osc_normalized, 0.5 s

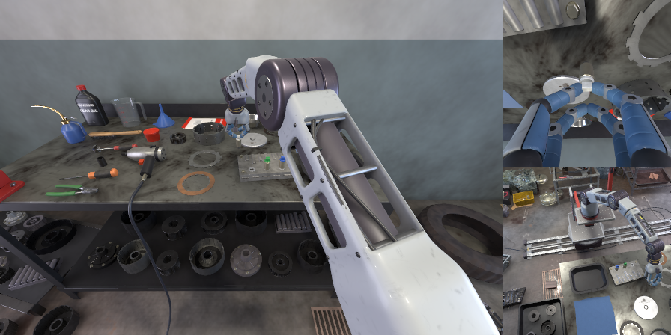R 1124 249 106, 47 1 -88, -1 100 1, 9, tips 18 -12 146, 18 13 146, -18 6 145, -18 -6 145. Base. Camera 327 190 487, 81 0 -59, 0 -100 0

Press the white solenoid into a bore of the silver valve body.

[-0.648, -0.233, 0.103, 0.034, 0.003, -0.012, 1.00, 0.000, 0.059, -0.039, 0.000, -0.093, -0.060, 0.000, -0.085, -0.060, 0.000, 0.085, -0.060, 0.000, 0.000, 0.000]
